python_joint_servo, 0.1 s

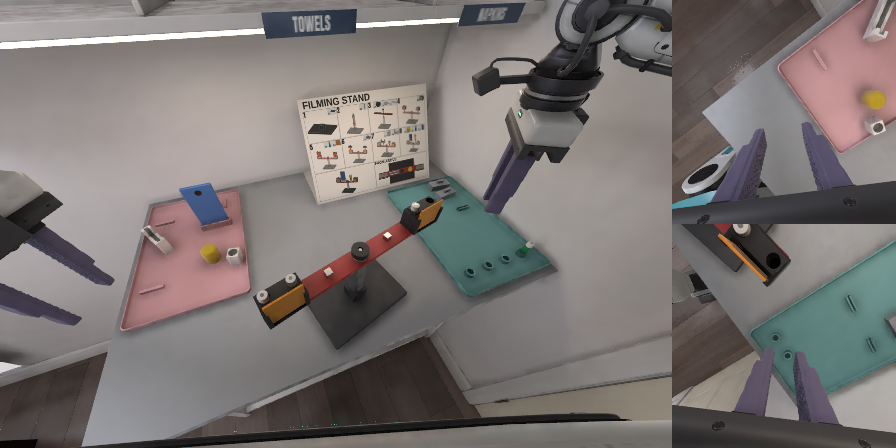R joints 115 55 -101 100 -76 102 -22, 441 -309 1078, -3 -8 -100, 92 -40 0, 25. L joints 97 84 -74 131 -74 106 -51, 300 340 1057, 0 0 -100, 98 -19 0, 45. Torso joints 388. Base. Head -3 48. Camera 149 -4 1355, 67 -3 -74, -5 -100 0
right.servo_j([2.013, 0.963, -1.759, 1.752, -1.327, 1.780, -0.384])
right.gripper.move(0.025)
left.servo_j([1.697, 1.463, -1.295, 2.293, -1.286, 1.858, -0.885])
left.gripper.move(0.045)
torso.move(0.388)
base.move(0.000, 0.000, 0.000)
head.move(-0.051, 0.838)

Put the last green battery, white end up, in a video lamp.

right.servo_j([1.995, 1.031, -1.765, 1.762, -1.395, 1.787, -0.577])
left.servo_j([1.698, 1.462, -1.295, 2.294, -1.286, 1.859, -0.883])
